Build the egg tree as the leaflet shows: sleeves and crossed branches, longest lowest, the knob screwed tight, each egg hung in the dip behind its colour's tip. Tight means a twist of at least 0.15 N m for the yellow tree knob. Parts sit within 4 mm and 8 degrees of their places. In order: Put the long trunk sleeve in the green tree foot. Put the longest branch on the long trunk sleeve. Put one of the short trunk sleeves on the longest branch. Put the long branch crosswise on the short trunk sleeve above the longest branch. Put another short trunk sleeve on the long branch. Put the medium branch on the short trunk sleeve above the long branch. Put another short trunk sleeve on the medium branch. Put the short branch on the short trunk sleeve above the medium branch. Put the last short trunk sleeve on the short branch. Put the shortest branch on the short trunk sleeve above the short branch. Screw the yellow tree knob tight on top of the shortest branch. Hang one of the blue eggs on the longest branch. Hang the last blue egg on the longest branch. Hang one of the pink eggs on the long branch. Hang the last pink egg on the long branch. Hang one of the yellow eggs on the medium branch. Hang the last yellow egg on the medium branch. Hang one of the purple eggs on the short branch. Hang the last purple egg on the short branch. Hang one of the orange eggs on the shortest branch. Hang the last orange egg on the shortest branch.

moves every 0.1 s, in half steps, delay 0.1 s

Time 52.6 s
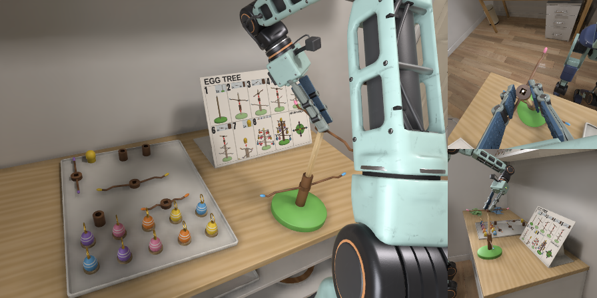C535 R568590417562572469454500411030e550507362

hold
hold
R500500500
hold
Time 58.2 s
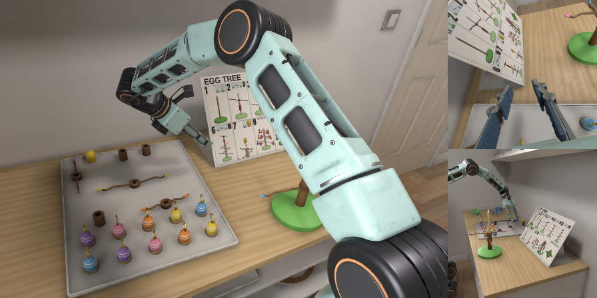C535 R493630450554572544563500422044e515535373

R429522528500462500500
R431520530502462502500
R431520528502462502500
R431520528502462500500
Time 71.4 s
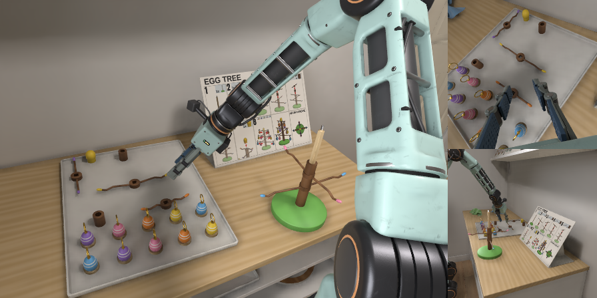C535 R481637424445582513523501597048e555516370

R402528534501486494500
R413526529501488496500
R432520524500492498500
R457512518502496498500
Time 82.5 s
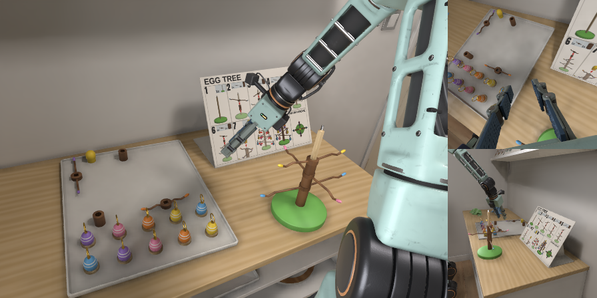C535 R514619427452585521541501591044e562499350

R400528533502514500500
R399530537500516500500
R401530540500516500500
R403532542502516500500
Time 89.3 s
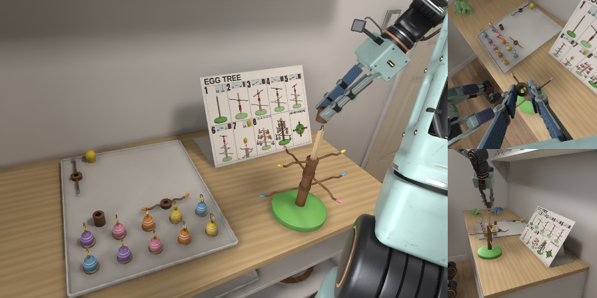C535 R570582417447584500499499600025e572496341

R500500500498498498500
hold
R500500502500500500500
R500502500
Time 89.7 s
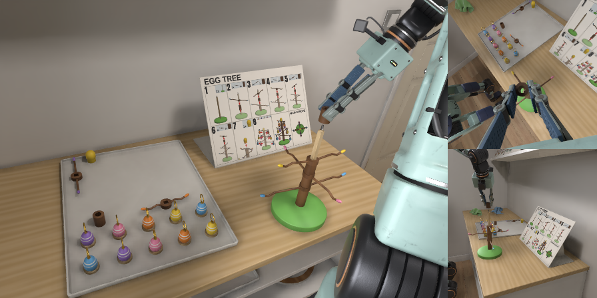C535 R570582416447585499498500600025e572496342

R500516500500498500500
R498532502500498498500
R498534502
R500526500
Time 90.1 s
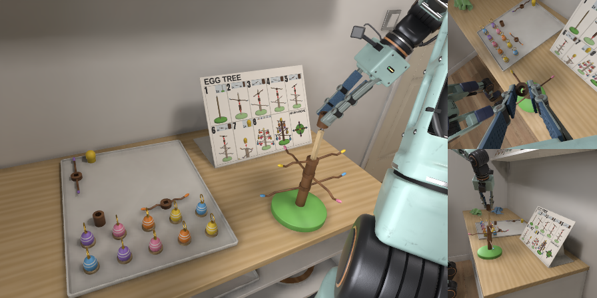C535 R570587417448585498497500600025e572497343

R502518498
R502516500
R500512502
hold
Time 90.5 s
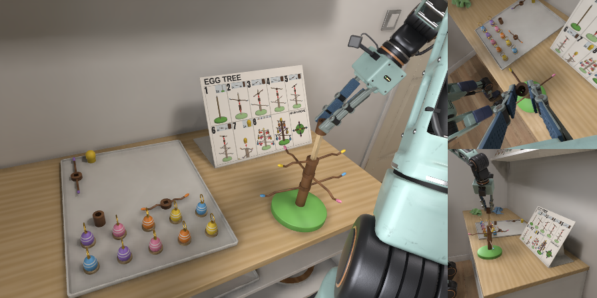C535 R570591417448585498497500600025e573497344

hold
hold
R500522500
R500546500
R500564502
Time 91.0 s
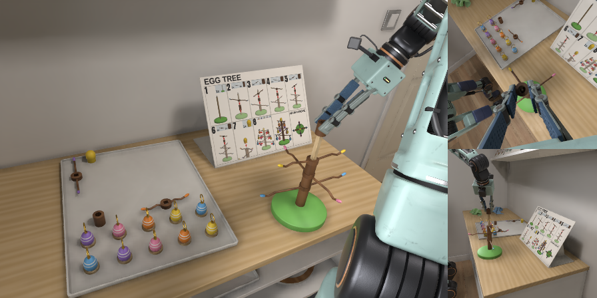C535 R570591417448585499497500600025e573498345

R498566502
R498558500
R500544500
R498530502
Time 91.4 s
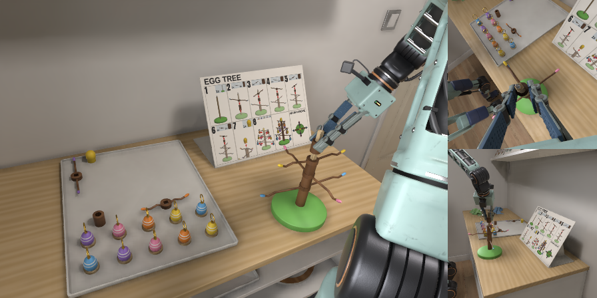C535 R570606416447585499498500600025e576501349

R498520500
hold
hold
hold
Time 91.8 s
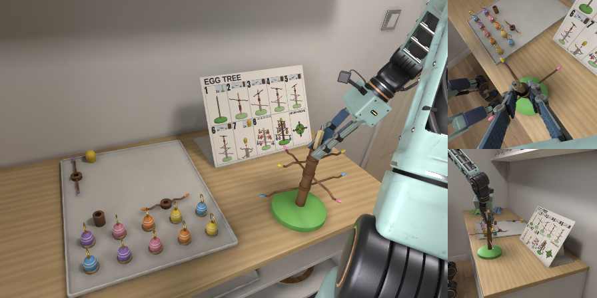C535 R570610417448585499497500600025e576502351

R500502500500498500519
hold
R500500500
hold
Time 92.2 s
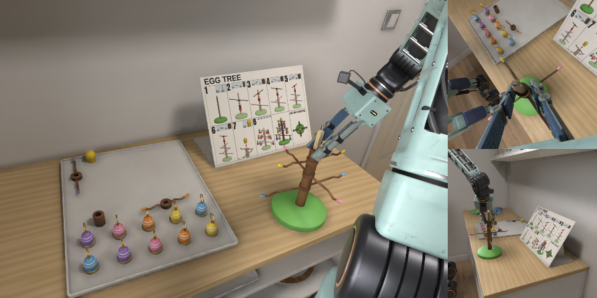C535 R570610417448585498497500600040e577503351

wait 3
R502498500
R508488501
R518472501
R520458501
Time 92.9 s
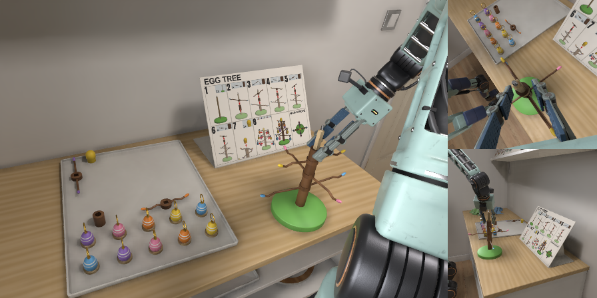C535 R571609417448585498497500600044e577502351

R516452502500502500500
R498464500
R470482498500504502500
R440502497499504504500
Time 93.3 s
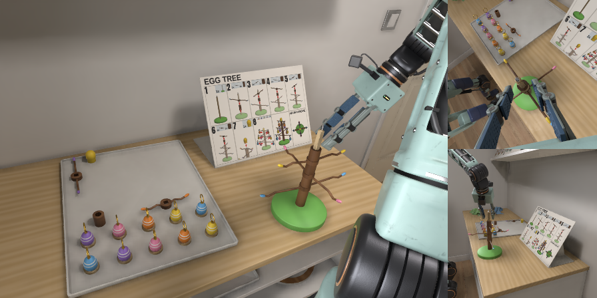C535 R574601417448585499498500600044e576500348

R415514497499506504500
R402522495499506504500
R394524494499506504500
R396524494499506504500
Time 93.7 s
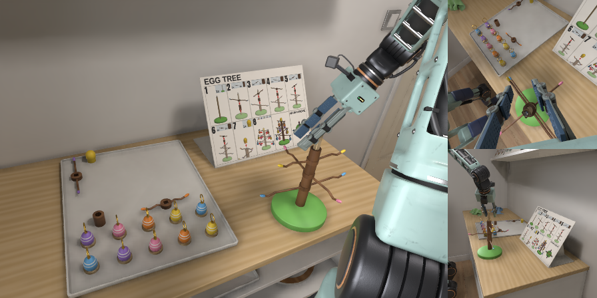C535 R557603416446584501502500600044e571498345

R396524494500506502500
R396524494502506502500
R395524496501508504500
R397524499501508506500
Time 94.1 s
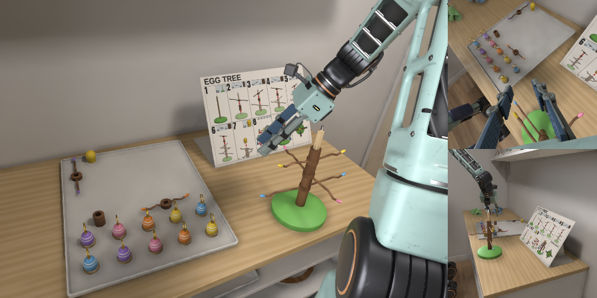C535 R534608415444583503506500600044e564496345

R395526500501506504500
R394526502499506504500
R396526505499508504500e466510523
R398526507501508504500e466514525
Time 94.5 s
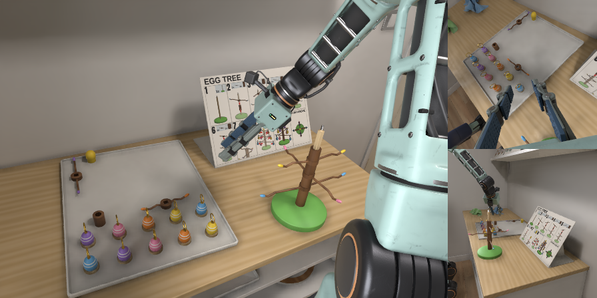C535 R511614416442581506511501599044e559497348

R396528508501508504500e469518530
R397528515501506504500e469524534
R400528517503506505500e466528535
R398528519503508505500
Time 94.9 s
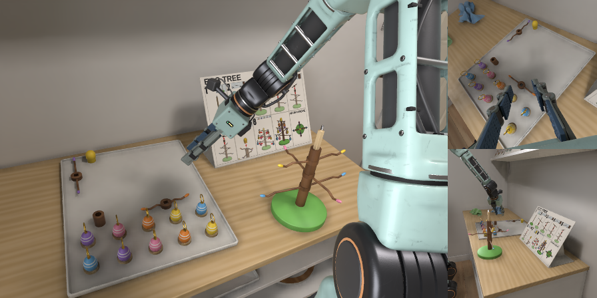C535 R488620418440579509516501599044e551501355

R400528519501508504500
R399530523501508504500
R399530525503508505500
R399530525503508505500
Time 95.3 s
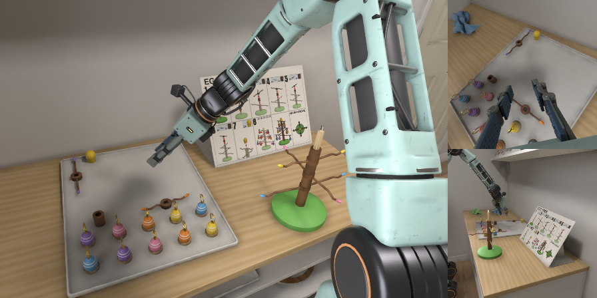C535 R466627422438578513521501598044e542509363

R401530526501506504500
R399530527501506504500
R399530529503508505500
R401530528503508505500
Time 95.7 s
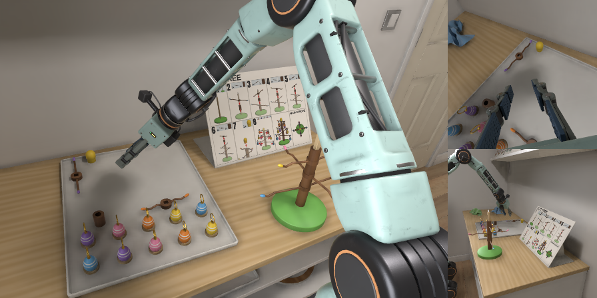C535 R444633428437576516526501597044e530520369

R403530528503508505500
R401530527503508505500
R403530528503508505500
R413526525503506505500
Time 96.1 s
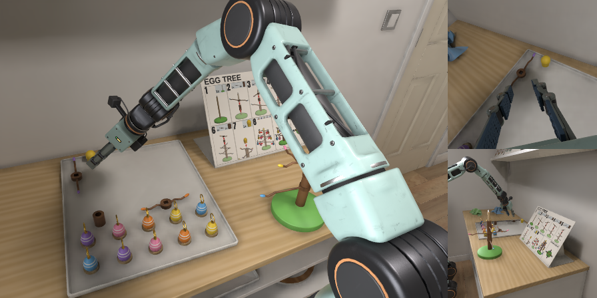C535 R422640433436574520531501595044e514532371

R430522520501506504500
R457512516
R482504509
R497500504
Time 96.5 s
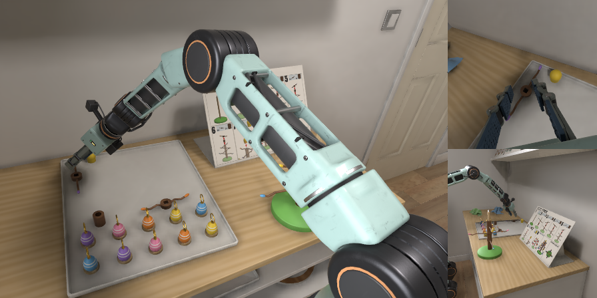C535 R407645437435572523534501594044e502544370

hold
R500500502502500500500
hold
hold
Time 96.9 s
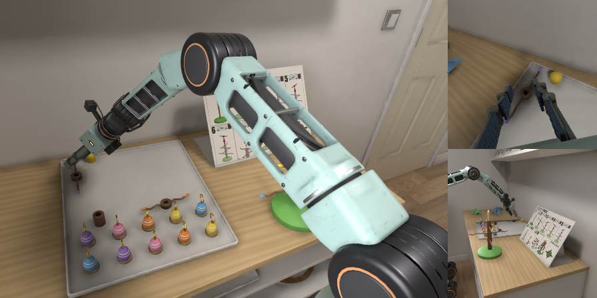C535 R406645437435572523534501594044e502544370

hold
R496518501500500500494
R491538503
R488550502e483542504
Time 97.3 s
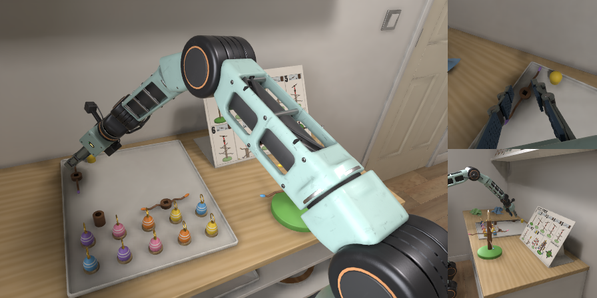C535 R406647438435572524534500594038e502545370

R488548502
R490540502
R493532503
R496516499
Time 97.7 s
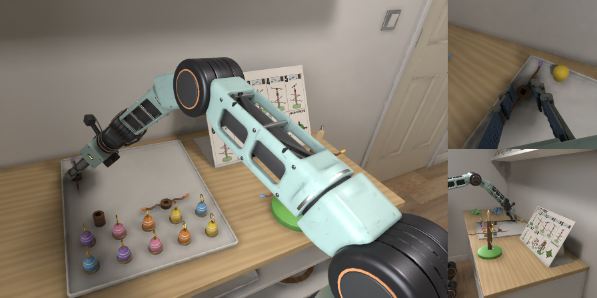C535 R404657439435572524534500594038e499555371

hold
hold
hold
R500500500500500500481
hold
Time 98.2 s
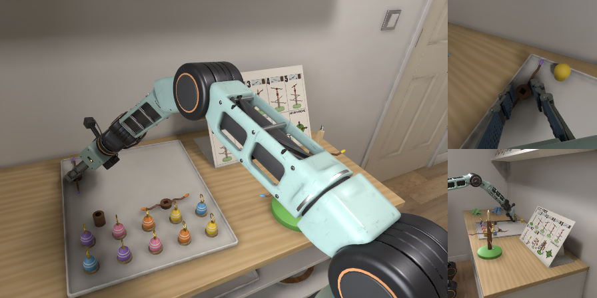C535 R403658438435572524534500594038e499556371

hold
hold
hold
hold
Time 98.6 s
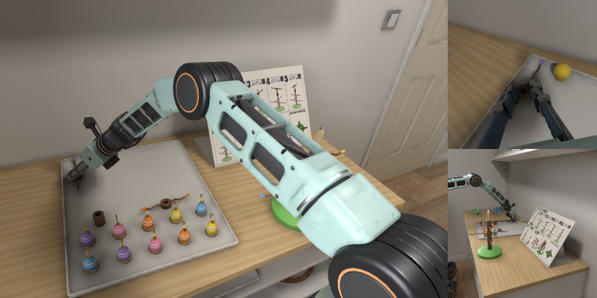C535 R403658438435572524534500594031e499556371

hold
hold
R502470500
R506440499
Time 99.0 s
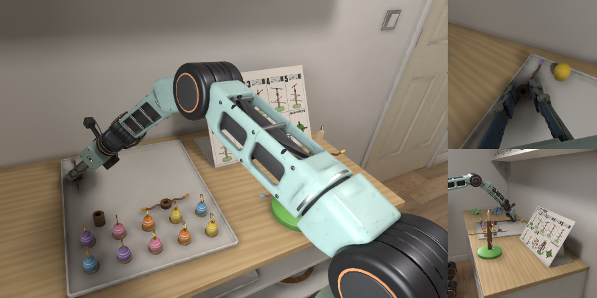C535 R403658438435572524534500594030e499556371

R525430498
R546440493
R572446493
R591448489
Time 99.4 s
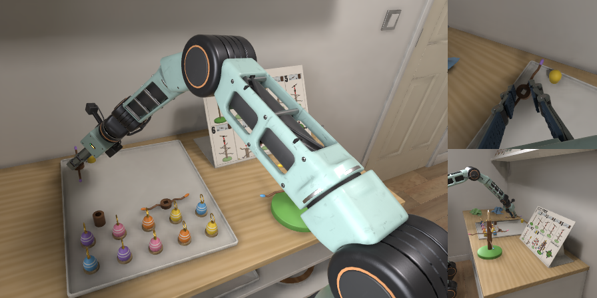C535 R408645438435572524535500594030e504543371

R599450489
R599452489
R599454487e576436489
R599454487
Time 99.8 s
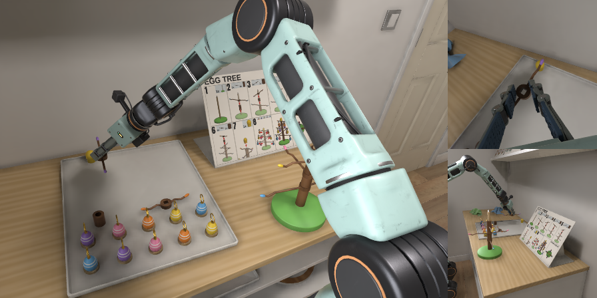C535 R429634435435572525535500594030e523527372

R599454489
R599454489
R599452489
R599452487
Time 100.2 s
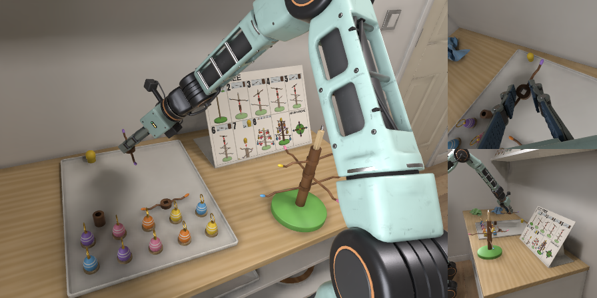C535 R448625432435572525535500594030e539514368

R601454489500500500500
R601454489
R597454488e530456446
R599454489
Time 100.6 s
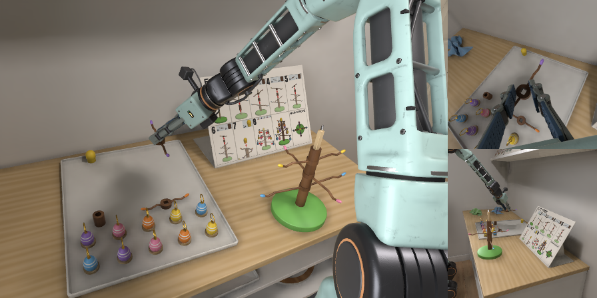C535 R472614429435572525535499594030e552504358

R603454489
R603458489498500500500
R603460489
R603462489
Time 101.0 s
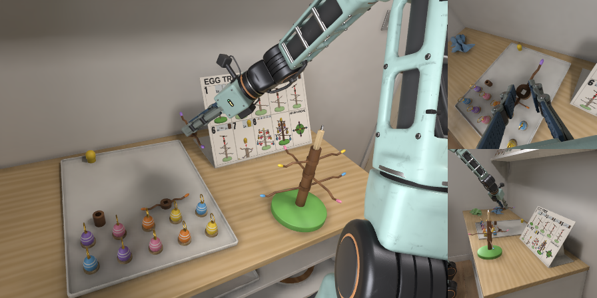C535 R493604426435572525535500594030e557496345

R605464490
R607466490
R607468490
R605470490500502500500
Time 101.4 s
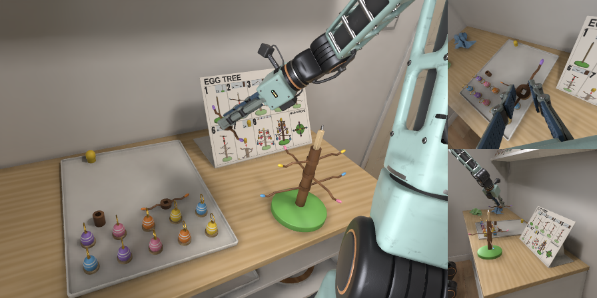C535 R516596423435572525536500593030e562492336

R607472490
R609474488
R609478488
R609480488
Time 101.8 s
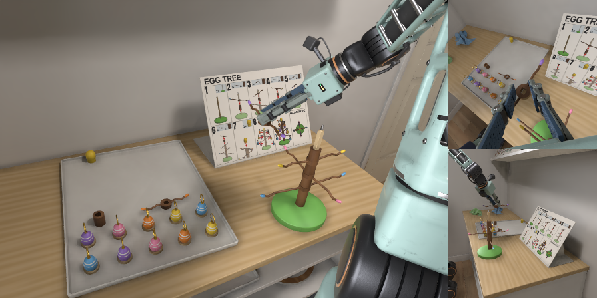C535 R539589420435572526537499593030e566490331

R607480488
R603480489
R586484491
R564490493
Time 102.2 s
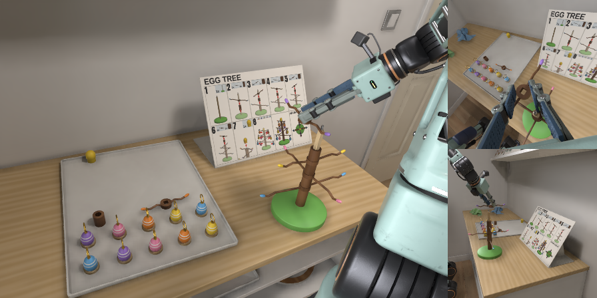C535 R562585417435572526536500593030e572491331

R535496497
hold
hold
hold
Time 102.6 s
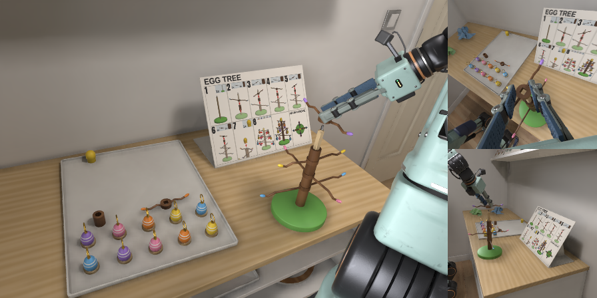C535 R570583416435572525536500593030e575492332

R500518502
R499534504498500500500
R499534504
R500526500
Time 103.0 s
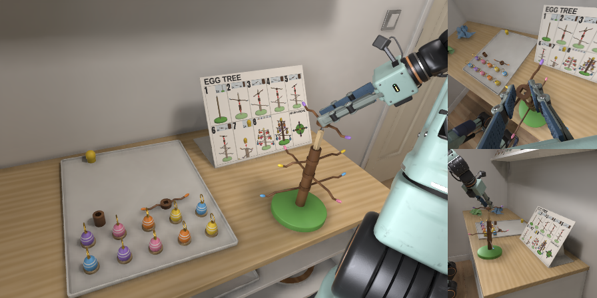C535 R570587416435572525536500593030e576493334

R500520498
R502518500
hold
hold
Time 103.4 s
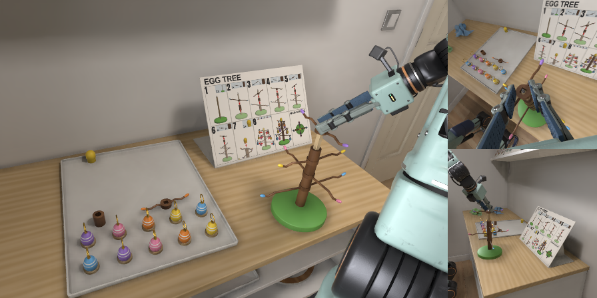C535 R571592416435572525536501593030e577494336

hold
hold
R500522500
R498542500
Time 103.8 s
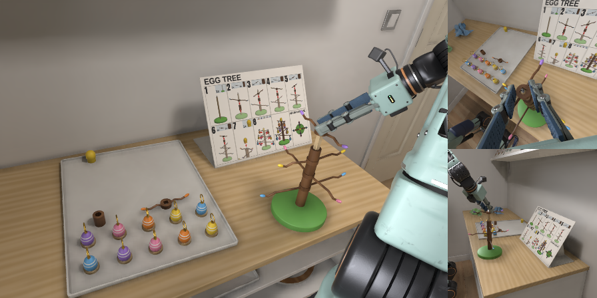C535 R571592416435572525536501593030e577495336

R498548502
R500540500
R500530500
R500520500
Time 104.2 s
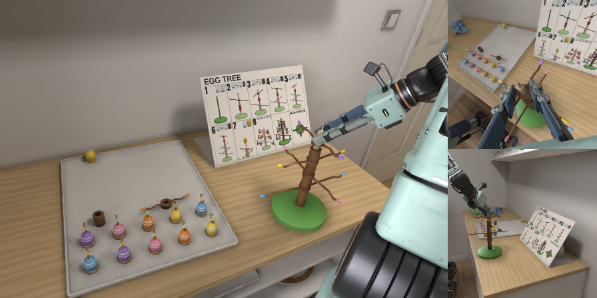C535 R570601416435572525536501593030e580497340

hold
hold
hold
R500502500500500500515
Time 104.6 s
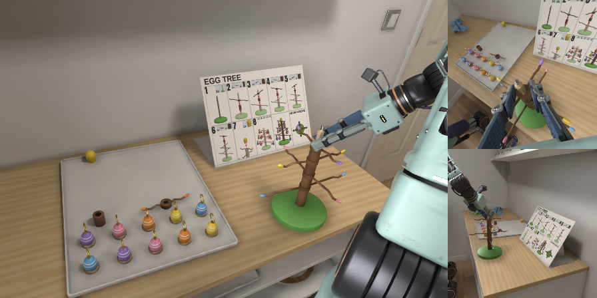C535 R570604416435572525536501593030e580498341

R500500500500500500513
hold
hold
hold
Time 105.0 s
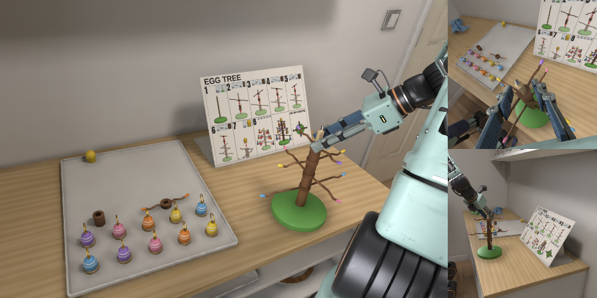C535 R570604416435572525536501593044e580498341

R502498500
R510490498
R524476491
R539458486
R549444481
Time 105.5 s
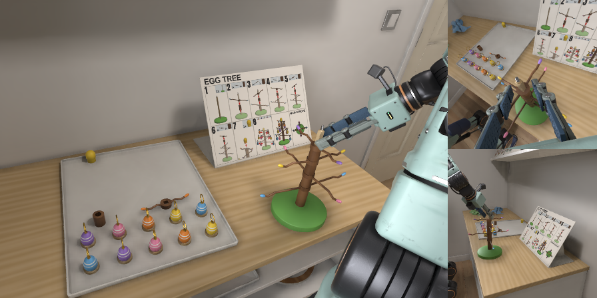C535 R574600415435572525536501593044e580497340

R544448478500498500500
R526464476500494500500
R496486473500490500500
R465510466498486500500
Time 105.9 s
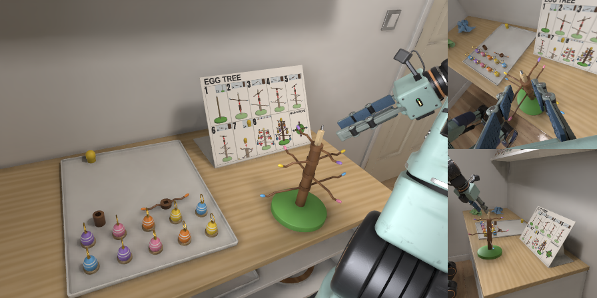C535 R581590410435572523534500594044e580495335

R437526460498480498500
R417536457499476496500
R407540460499472496500
R404538465499472496500
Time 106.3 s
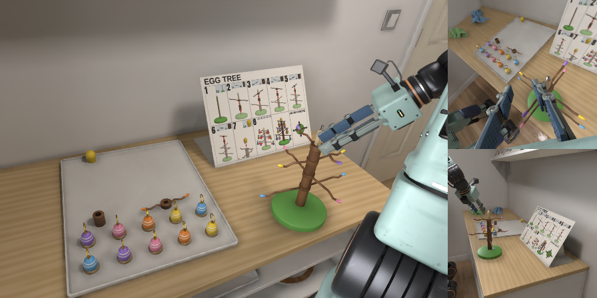C535 R567597401434574513519500598044e576493333

R401538473499472496500
R400538481501472496500
R399538489501472496500
R397536497501474496500
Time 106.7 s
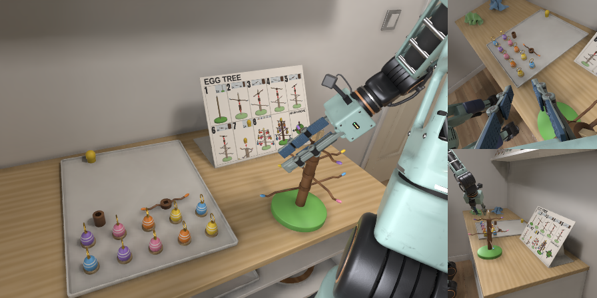C535 R547604396435576500500500600044e571493335

R395536500501474496500
R396536503501474496500
R398534503501474496500
R398534503503476496500
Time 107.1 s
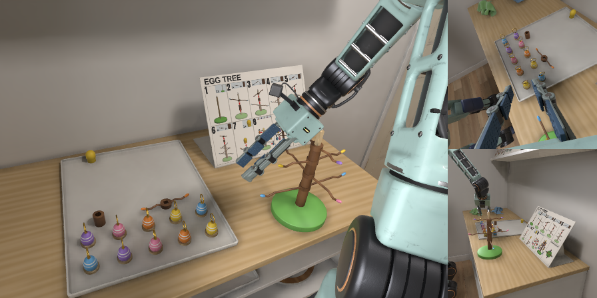C535 R522613397439578485477501597044e566496344

R396536503503476496500
R396536503503474496500
R396536505502474498500
R396536503504474499500
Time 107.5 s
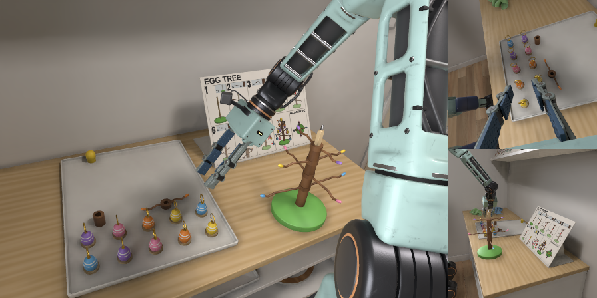C535 R499621398446580474458501591044e558502356

R398536503505476497500
R396534503505476497500
R396534503502474498500
R396536503502474498500
